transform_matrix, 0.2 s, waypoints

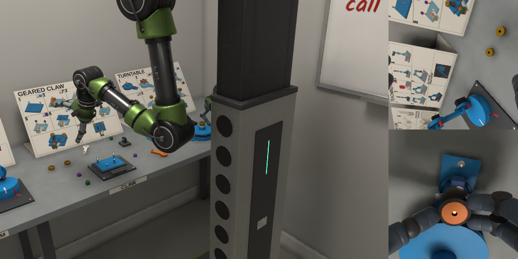R 409 -334 31, 0 0 -100, -97 -25 0, 25, tips 0 -21 129, 12 21 130, -12 20 131. L 464 341 222, 80 21 -56, -54 -14 -83, 126, tips 0 75 145, 12 -74 147, -12 -74 147. Base. Camera -733 751 692, 70 -59 -39, -65 -76 -1
right matrix: 0.255 -0.967 0.002 0.409 -0.967 -0.255 0.003 -0.334 -0.003 -0.002 -1.000 0.031; gripper: 0.025; thumb: 0.000 -0.021 0.129; index: 0.012 0.021 0.130; middle: -0.012 0.020 0.131
left matrix: 0.255 -0.540 0.802 0.464 -0.967 -0.142 0.212 0.341 -0.001 -0.830 -0.558 0.222; gripper: 0.126; thumb: 0.000 0.075 0.145; index: 0.012 -0.074 0.147; middle: -0.012 -0.074 0.147
base: 0.000 0.000 0.000

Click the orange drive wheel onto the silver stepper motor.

right matrix: 0.255 -0.967 0.002 0.409 -0.967 -0.255 0.003 -0.334 -0.002 -0.003 -1.000 0.030; gripper: 0.010; thumb: 0.000 -0.018 0.128; index: 0.012 0.018 0.129; middle: -0.012 0.017 0.130
